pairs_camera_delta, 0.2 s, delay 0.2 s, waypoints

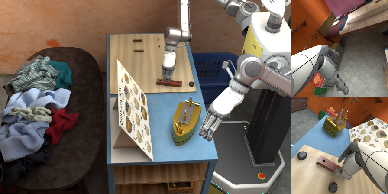R 132 -107 2071, -3 71 71, -18 69 -70, 14, tips 15 29 134, 17 72 135, 7 47 80, -11 43 71. L 238 93 1302, -3 71 71, 72 -48 51, 104, tips 9 10 133, 25 -112 135, 7 -113 135, -11 -113 131. Base. Camera 1446, 3 -71 -71

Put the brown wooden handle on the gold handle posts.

R: position x=+1 y=+11 z=+10 grip=+9 thumb thumb_x=-1 thumb_y=-7 thumb_z=+0 index index_x=+0 index_y=+7 index_z=+0 middle middle_x=+0 middle_y=+0 middle_z=+0 ring ring_x=+0 ring_y=+0 ring_z=+0 | L: position x=+0 y=+0 z=+0 rotation rx=-0.1 ry=+0.2 rz=+0.2 | base forward=+0 left=+0 turn_left=+0.0
